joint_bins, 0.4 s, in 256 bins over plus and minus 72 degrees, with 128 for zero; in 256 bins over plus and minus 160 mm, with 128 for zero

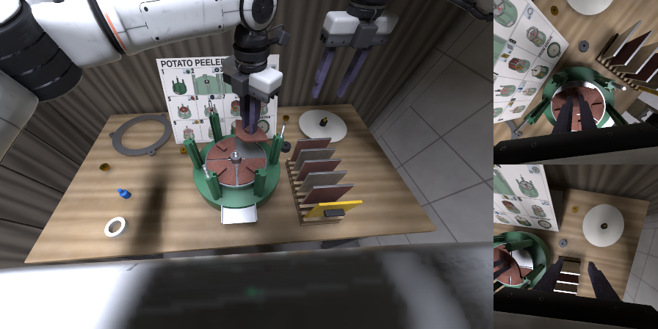R joints 105 36 -93 71 -80 100 -146, 555 -254 257, 0 0 -100, 2 -100 0, 62. L joints 100 3 -93 71 100 -91 23, 491 -30 196, 0 0 -100, -70 -72 0, 15. Torso joints 329. Base. Head -3 56. Camera 141 -4 525, 56 -3 -83, -5 -100 0

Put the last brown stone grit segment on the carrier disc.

128 128 128 128 128 128 128 123 119 129 124 131 121 135 130 1 128 128 128 128 128 128
